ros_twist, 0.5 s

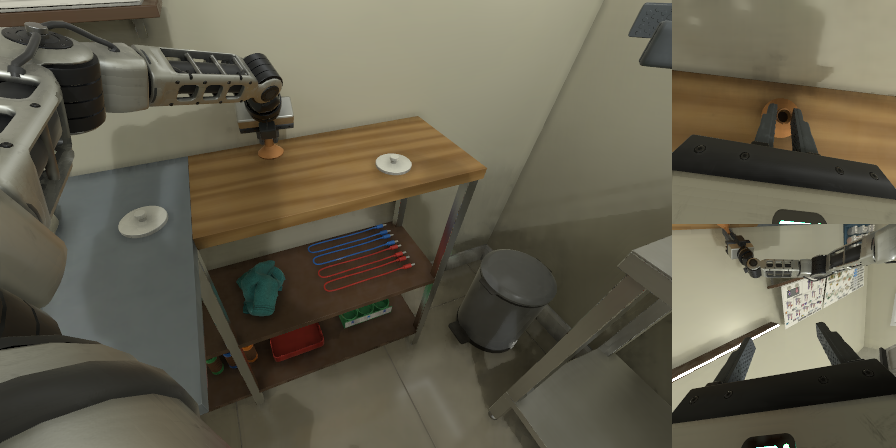R 410 -6 348, -1 100 -4, -100 -1 3, 84. L 587 544 41, 39 42 -82, 73 -68 0, 20. Base. Head 33 43. Camera 109 45 393, 61 40 -68, 54 -84 0

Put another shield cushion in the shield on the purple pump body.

right_twist: {linear: {x: -0.002, y: 0.012, z: 0.000}, angular: {x: 0.04, y: -0.05, z: -0.02}}
right_gripper: {position: 0.084}
left_twist: {linear: {x: -0.009, y: -0.010, z: 0.040}, angular: {x: 0.00, y: 0.00, z: 0.00}}
left_gripper: {position: 0.000}
cmd_vel: {linear: {x: 0.000, y: 0.000}, angular: {z: 0.000}}
head: {pan: 0.00, tilt: 0.00}
